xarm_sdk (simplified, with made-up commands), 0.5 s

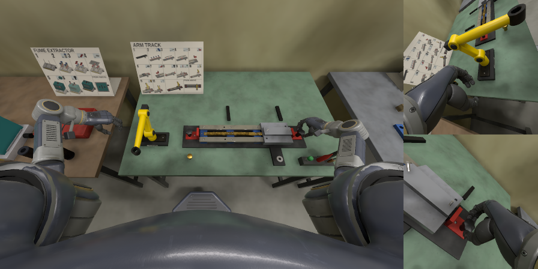R 473 -542 64, 0 0 -100, 99 13 0, 29, tips 15 25 124, 24 69 125, 6 69 125, -10 40 64, -21 39 58. L 443 428 134, 0 1 -100, -50 86 1, 32, tips 15 -23 125, 24 -70 125, 6 -70 126, -10 -40 66, -21 -39 59. Base. Head 0 62. Camera 97 0 745, 47 0 -88, 0 -100 0
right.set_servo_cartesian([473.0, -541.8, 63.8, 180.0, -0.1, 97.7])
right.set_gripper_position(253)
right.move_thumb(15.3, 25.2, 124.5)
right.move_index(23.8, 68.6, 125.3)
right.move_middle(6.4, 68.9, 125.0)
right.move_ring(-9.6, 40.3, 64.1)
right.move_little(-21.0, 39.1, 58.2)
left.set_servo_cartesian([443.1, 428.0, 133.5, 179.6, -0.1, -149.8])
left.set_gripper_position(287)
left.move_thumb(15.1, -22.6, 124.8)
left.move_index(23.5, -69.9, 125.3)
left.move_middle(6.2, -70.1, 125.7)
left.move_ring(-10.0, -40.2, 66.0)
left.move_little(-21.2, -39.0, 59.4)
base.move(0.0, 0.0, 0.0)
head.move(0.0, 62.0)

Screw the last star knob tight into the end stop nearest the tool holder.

right.set_servo_cartesian([473.9, -541.1, 64.2, 180.2, 0.3, 74.7])
right.set_gripper_position(106)
right.move_thumb(19.0, 54.8, 114.2)
right.move_index(21.8, 55.8, 121.9)
right.move_middle(5.7, 55.1, 119.9)
right.move_ring(-9.5, 40.2, 58.8)
right.move_little(-20.5, 39.2, 53.7)
left.set_servo_cartesian([443.0, 428.4, 133.4, 179.5, -0.1, -149.8])
left.set_gripper_position(288)
left.move_thumb(15.1, -22.5, 124.7)
left.move_middle(6.2, -70.0, 125.8)
left.move_ring(-10.0, -40.4, 66.0)
left.move_little(-20.9, -38.8, 59.4)
base.move(-0.1, 0.0, 0.0)
